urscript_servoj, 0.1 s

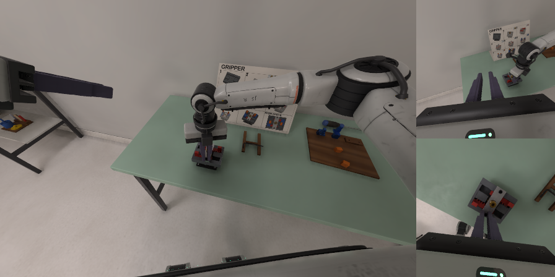R joints 95 16 -105 90 -85 77 70, 460 -37 79, 0 0 -100, 3 -100 0, 9. L joints 78 73 -41 134 -94 72 32, 455 191 376, 69 -43 -58, -53 -85 0, 19. Torso joints 341. Base. Head -7 48. Camera 149 -9 529, 67 -8 -74, -11 -99 0
servoj([1.6534, 0.2819, -1.8290, 1.5639, -1.4865, 1.3387, 1.2296]) # right
rq_move(237) # right
servoj([1.3543, 1.2678, -0.7215, 2.3417, -1.6387, 1.2494, 0.5504]) # left
rq_move(217) # left
set_torso([0.341])
set_base([0.000, 0.000, 0.0000])
set_head([-0.1144, 0.8310])

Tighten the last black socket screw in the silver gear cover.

servoj([1.6581, 0.2805, -1.8352, 1.5634, -1.4813, 1.3339, 1.6876]) # right
rq_move(255) # right
set_base([0.000, 0.000, 0.0002])
set_head([-0.1129, 0.8310])
